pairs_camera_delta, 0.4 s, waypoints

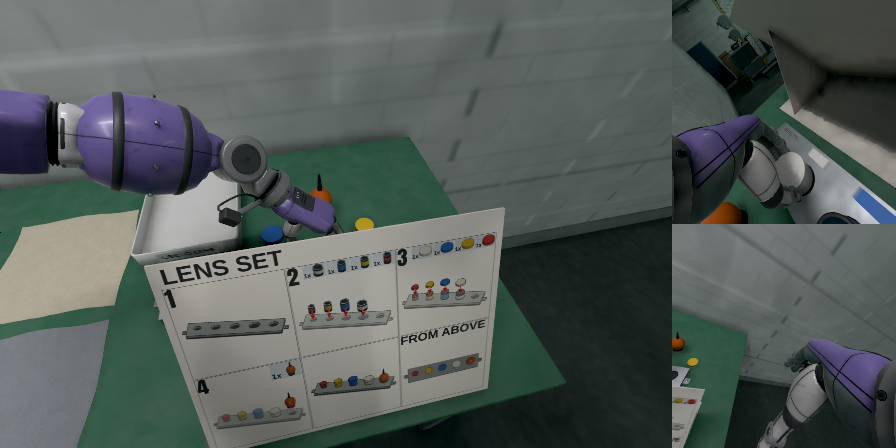R 324 -131 170, 0 64 77, 21 -75 63, 96, tips 15 -12 123, 21 106 124, 4 106 125, -13 107 122. L -41 48 579, 0 64 77, -100 -5 4, 46, tips 15 -14 124, 23 -76 125, 6 -74 125, -10 -44 56. Base. Head 12 50. Camera 540, 0 -64 -77

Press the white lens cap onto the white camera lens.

R: position x=+0 y=+0 z=+0 thumb thumb_x=+0 thumb_y=+0 thumb_z=+0 ring ring_x=+0 ring_y=+0 ring_z=+0 | L: position x=+0 y=-4 z=-4 rotation rx=+0.0 ry=+0.1 rz=-0.1 grip=-15 thumb thumb_x=+0 thumb_y=-30 thumb_z=-6 index index_x=-2 index_y=+15 index_z=-3 middle middle_x=+1 middle_y=+13 middle_z=-3 ring ring_x=+0 ring_y=+0 ring_z=-1 | base forward=+0 left=+0 turn_left=+0.0
